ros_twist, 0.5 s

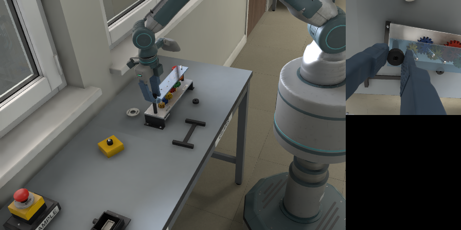R 478 406 132, 2 -9 -100, 17 -98 9, 25. Base. Camera -342 1108 858, 57 -55 -61, -73 -68 -8

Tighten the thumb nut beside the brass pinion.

twist: {linear: {x: -0.024, y: 0.012, z: 0.000}, angular: {x: 0.00, y: 0.01, z: -2.13}}
gripper: {position: 0.000}
cmd_vel: {linear: {x: 0.000, y: 0.000}, angular: {z: 0.000}}
